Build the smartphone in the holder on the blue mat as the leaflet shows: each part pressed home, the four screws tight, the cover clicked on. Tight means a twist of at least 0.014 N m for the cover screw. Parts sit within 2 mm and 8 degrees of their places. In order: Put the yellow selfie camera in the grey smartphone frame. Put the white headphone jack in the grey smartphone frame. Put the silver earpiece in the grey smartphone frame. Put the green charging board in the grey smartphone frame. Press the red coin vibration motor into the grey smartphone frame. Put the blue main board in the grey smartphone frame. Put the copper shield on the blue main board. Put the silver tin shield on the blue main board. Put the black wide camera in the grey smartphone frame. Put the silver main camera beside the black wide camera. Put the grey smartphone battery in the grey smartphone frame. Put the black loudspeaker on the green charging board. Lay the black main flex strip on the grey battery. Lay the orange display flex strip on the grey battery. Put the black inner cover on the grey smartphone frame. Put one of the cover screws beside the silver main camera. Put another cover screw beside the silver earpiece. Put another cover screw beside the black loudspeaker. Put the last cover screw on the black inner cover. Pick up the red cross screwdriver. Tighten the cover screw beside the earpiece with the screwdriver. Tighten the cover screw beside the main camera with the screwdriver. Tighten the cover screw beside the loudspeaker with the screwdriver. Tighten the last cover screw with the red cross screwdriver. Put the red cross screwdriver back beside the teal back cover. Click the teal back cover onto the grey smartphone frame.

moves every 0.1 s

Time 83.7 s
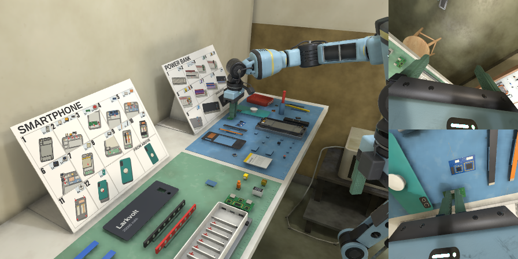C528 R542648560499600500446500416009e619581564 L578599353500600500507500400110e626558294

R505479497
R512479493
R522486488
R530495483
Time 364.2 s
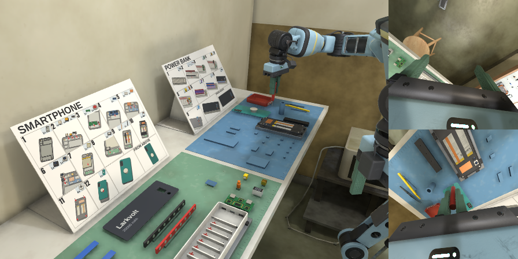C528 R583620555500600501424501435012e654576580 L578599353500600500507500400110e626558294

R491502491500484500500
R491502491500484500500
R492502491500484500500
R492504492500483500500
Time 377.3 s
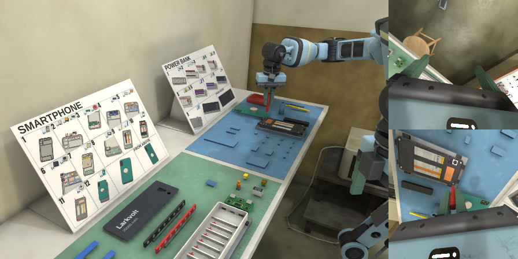C528 R577630549501600501400500508012e648581578 L578599353500600500507500400110e626558294

R499502500500549501500
R500502500500549500500
R500501500500549500500
R500501500500549500500
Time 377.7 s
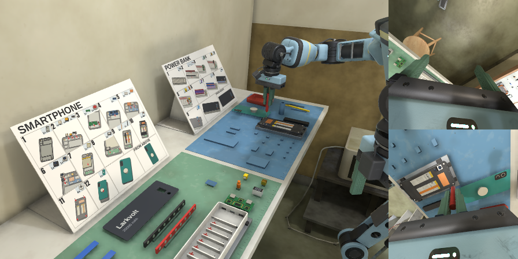C528 R577630549501600500432500573012e648583577 L578599353500600500507500400110e626558294

R500501500500549500500
R500501500500549500500
R500501500500549501500
R500501500500549501500
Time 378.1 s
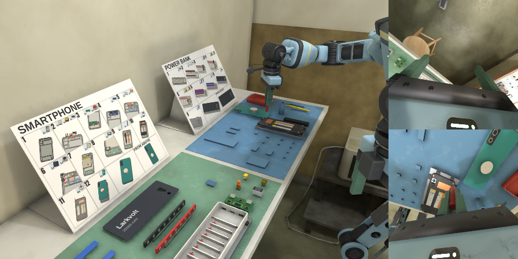C528 R577630549500600500499500600012e648585577 L578599353500600500507500400110e626558294

R499501500500549500500
R499501500500549500500e499502499
R500501500500549500500
R500501500500549500500
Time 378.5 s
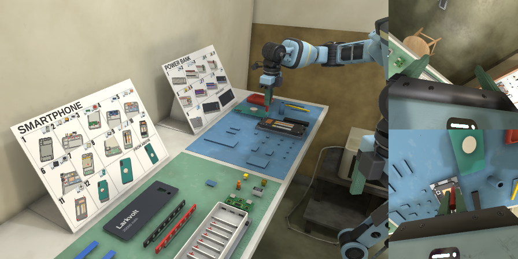C528 R577630549500600500566500575012e648586576 L578599353500600500507500400110e626558294

R500502500500549500500
R500502500500549500500
R500501500500549500500
R500501500500549500500
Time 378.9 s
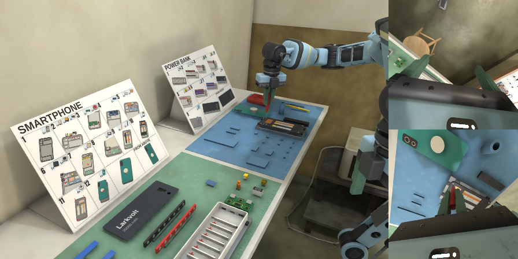C528 R577630549500600499599500510012e648588575 L578599353500600500507500400110e626558294

R500501500500549500500
R500501500500549500500
R500501500500549500500
R500501500500546500500
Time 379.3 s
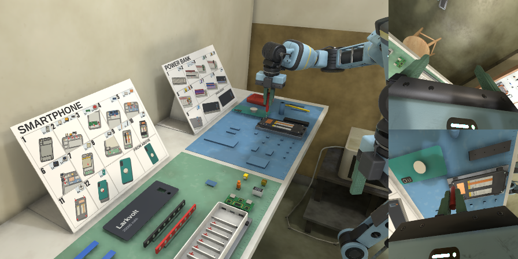C528 R577630549499600500581500441012e648591574 L578599353500600500507500400110e626558294

R500502500500529500500
hold
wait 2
R500500500
R500499501
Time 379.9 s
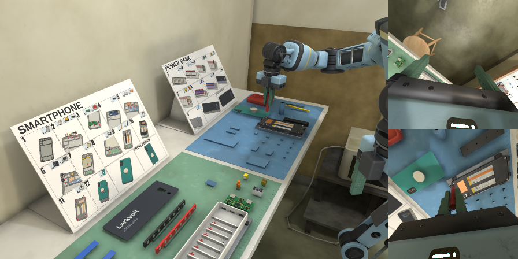C528 R577630549499600500570500428012e648592574 L578599353500600500507500400110e626558294

R500499501500500500500
R500499500500497500500
R500499500501478500500
R500499500501458500500
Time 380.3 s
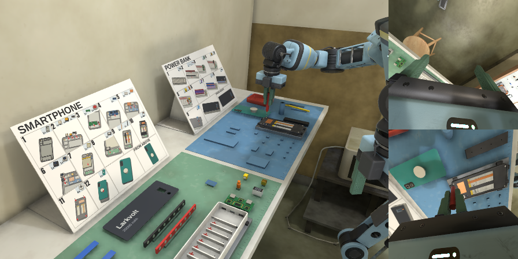C528 R577629549499600500584501445012e648591574 L578599353500600500507500400110e626558294

R500499500500449500500
R500500500500447499500
R499500500500447500500
R499501500500448500500
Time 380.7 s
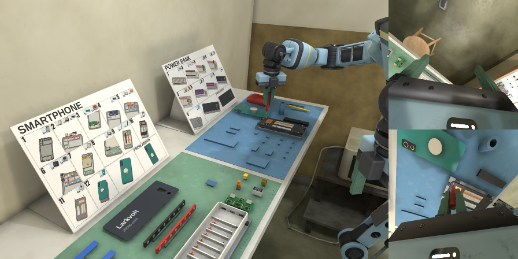C528 R577629549500600500598500522012e648588575 L578599353500600500507500400110e626558294

R500500500500448500500
R500500500500448500500
R500500499500448500500
R500500499500448500500
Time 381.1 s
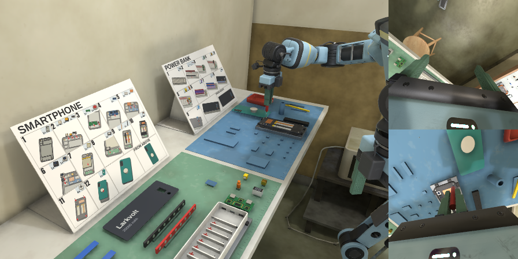C528 R577629548500600500554500584012e648586576 L578599353500600500507500400110e626558294

R500500500500447500500
R500500500500447500500
R500500500500447500500
R500500500500448499500
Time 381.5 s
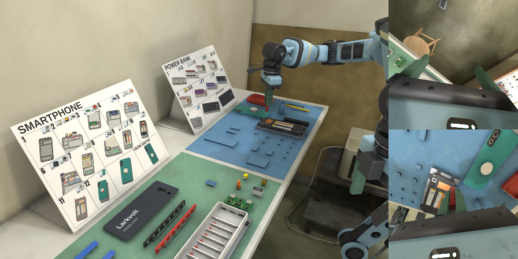C528 R577629548500600500477500597012e648584577 L578599353500600500507500400110e626558294

R500499500500448499500
R500499500500447500500
R500500500500448500500
R500500500500447500500
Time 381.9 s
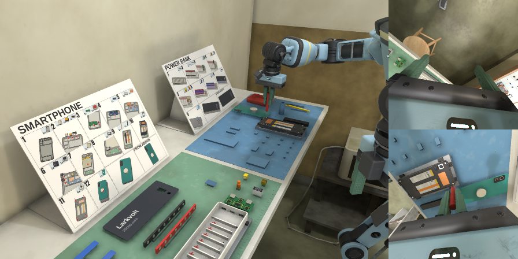C528 R577629549500600501415500552012e648583577 L578599353500600500507500400110e626558294

R500500500500447500500
R500500500500448500500
R500500501500448499500
R500500501500448499500
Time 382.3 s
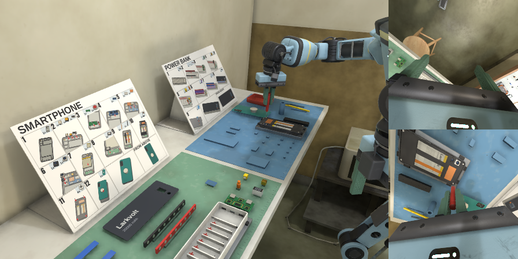C528 R577629549500600501403500476012e648581578 L578599353500600500507500400110e626558294

R500500500500447500500
R501500500500448500500
R501500500500448500500
R500500500500447500500
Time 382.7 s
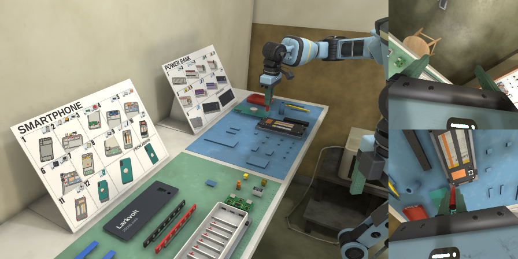C528 R577629549499600501449500414012e648580578 L578599353500600500507500400110e626558294

R499500499500448499500
R500500499500451499500
R500500500500469500500
hold
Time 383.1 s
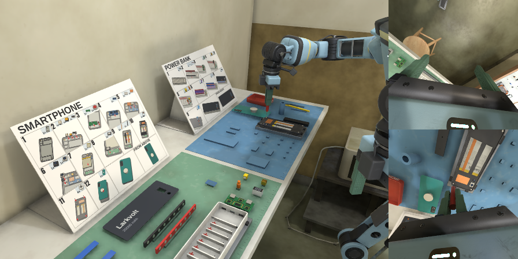C528 R577629549500600500503500400012e648579578 L578599353500600500507500400110e626558294

hold
R500500500500500500500
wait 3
R500501500
R500502500
R500502500500503500500
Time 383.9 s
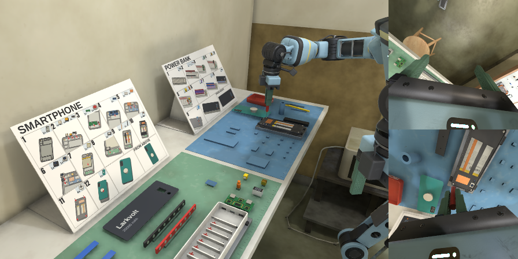C528 R577630549500600500503500400012e648579578 L578599353500600500507500400110e626558294

R500501500500520500500
R500501500500539500500
R500501499500548500500
R500501499500549500500e500500500
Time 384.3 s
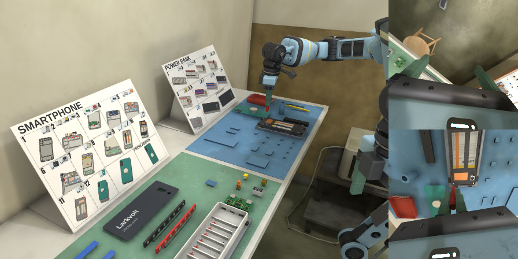C528 R577630549500600501457501410012e648580578 L578599353500600500507500400110e626558294

R500501500500549500500
R499501500500549501500
R499501500500548501500
R500501500500549500500
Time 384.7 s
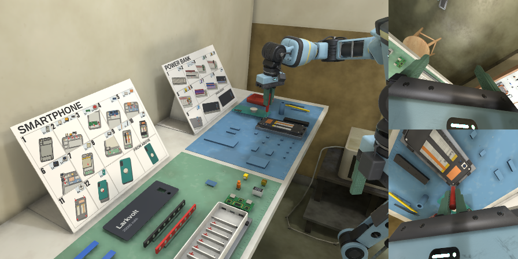C528 R577630549500600501407500462012e648581578 L578599353500600500507500400110e626558294

R500501500500549500500
R500501500500549501500
R500501500500549501500
R500501500500549500500
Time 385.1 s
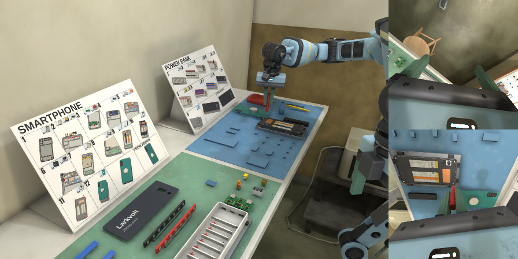C528 R577630549500600501406500534012e648582577 L578599353500600500507500400110e626558294

R499501500500550500500
R499501500500550500500
R500501500500548501500
R500501500500549501500
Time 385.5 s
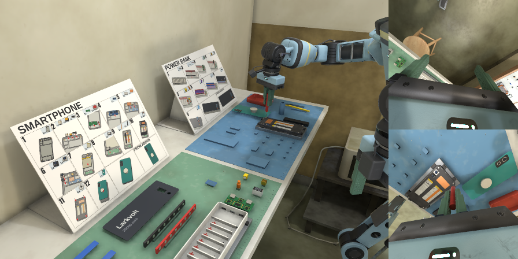C528 R577630549501600501455500589012e648584577 L578599353500600500507500400110e626558294

R500501500500549500500e501501500
R500501500500549500500
R500501500500549500500
R500501500500549500500
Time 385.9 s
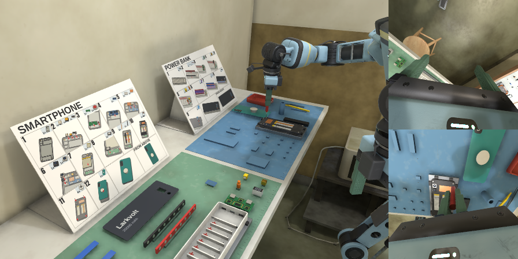C528 R577630548501600500527500596012e648585576 L578599353500600500507500400110e626558294

R500501500500548501500
R500501500500548501500
R500501500500549500500
R500501500500549500500
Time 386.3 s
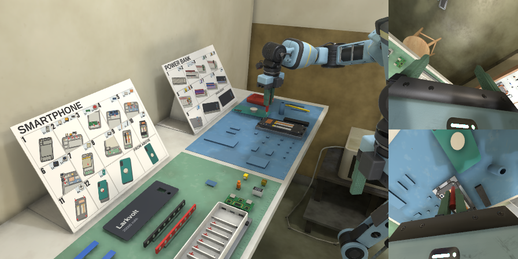C528 R577630548500600500584500554012e648587576 L578599353500600500507500400110e626558294

R500501500500549500500
R500501500500549500500
R500501500500549500500
R500501500500549500500
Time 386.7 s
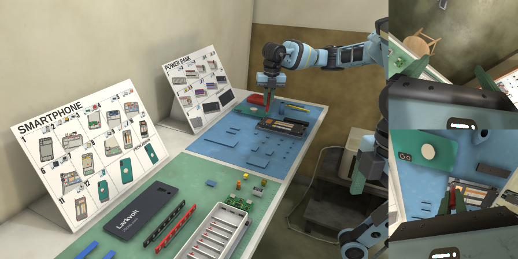C528 R577630548500600500598500483012e648590575 L578599353500600500507500400110e626558294

R500501500500549500500
R500501500500545500500
R500501500500528500500
R500501500500510500500
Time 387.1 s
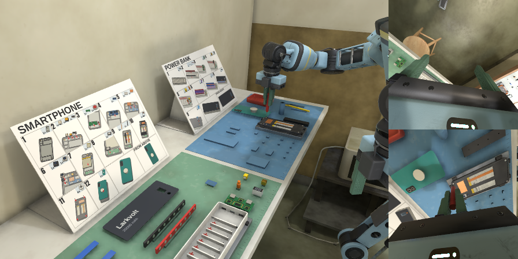C528 R577630548500600500571500429012e648592574 L578599353500600500507500400110e626558294

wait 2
R500500500
hold
R500499500
R500499500500496500500
R500499501500478500500
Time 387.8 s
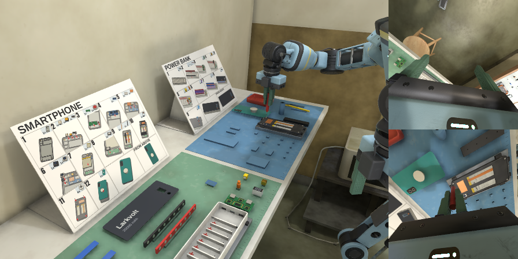C528 R577630548500600500571500430012e648592574 L578599353500600500507500400110e626558294

R500499501500458500500
R500499501500450500500
R500500500500449500500
R500500500500448500500
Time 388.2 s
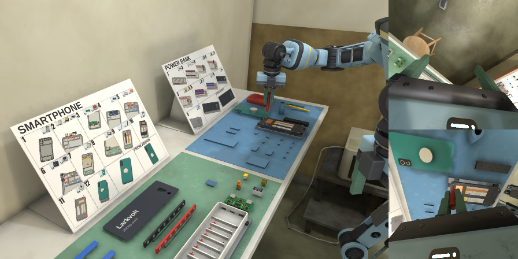C528 R577629549500600500600500492012e648589575 L578599353500600500507500400110e626558294

R500500500500448500500
R500500500500447500500
R500500500500447500500
R499500500500447500500
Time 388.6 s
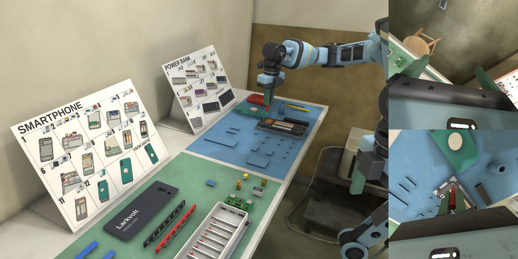C528 R577629549500600500576500566012e648587576 L578599353500600500507500400110e626558294

R500500500500448500500
R500500500500448500500
R500500500500448500500
R500500500500448500500
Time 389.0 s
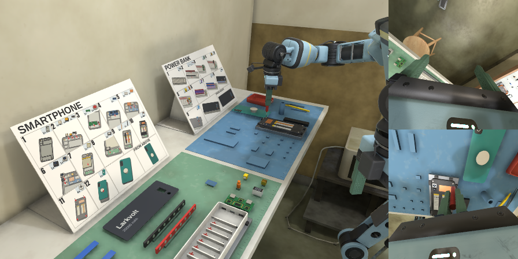C528 R577630549500600500507500600012e648585577 L578599353500600500507500400110e626558294

R500500500500448500500
R500500500500447500500
R500500500500447499500
R500500499500448499500
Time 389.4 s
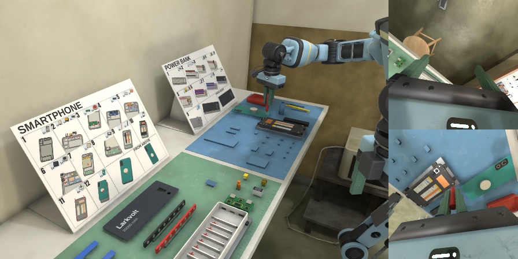C528 R577630549500600501434500575012e648583577 L578599353500600500507500400110e626558294

R500500499500448500500
R500500499500447500500
R500499500500447500500
R500499501500448500500
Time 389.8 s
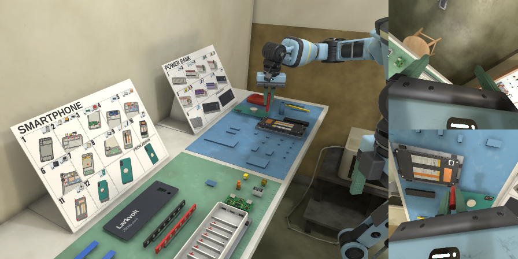C528 R577629548500600501400500505012e648582578 L578599353500600500507500400110e626558294

R500500501500448500500
R500501500500447500500
R500500500500447499500
R500500499500448499500
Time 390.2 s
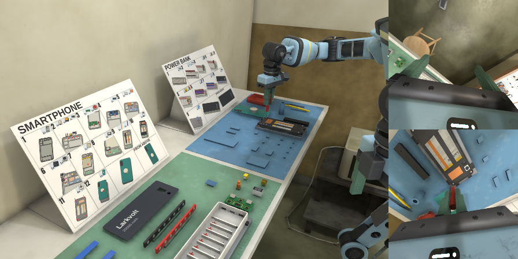C528 R577629549500600501426500433012e648581578 L578599353500600500507500400110e626558294

R500500499500448500500
R500500500500447500500
R500500500500450500500
R500500500500469500500
